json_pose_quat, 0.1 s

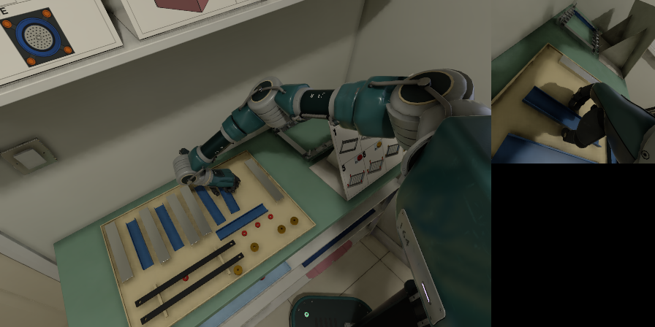R 459 -388 873, 0 0 -100, -87 -50 0, 44, tips 15 17 124, 24 76 125, 6 76 125, -10 40 66, -22 39 59. Base. Camera 302 147 1649, 9 -65 -76, -100 -5 -7
{"arm": {"position": [0.459, -0.388, 0.873], "rotation": [0.001, -0.865, 0.502, 0.000], "gripper": 0.044, "thumb": [0.015, 0.017, 0.124], "index": [0.024, 0.076, 0.125], "middle": [0.006, 0.076, 0.125], "ring": [-0.010, 0.040, 0.066], "little": [-0.022, 0.039, 0.059]}, "base": [0.000, 0.000, 0.000]}

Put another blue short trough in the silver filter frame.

{"arm": {"position": [0.460, -0.388, 0.872], "rotation": [0.002, -0.865, 0.502, 0.000]}}
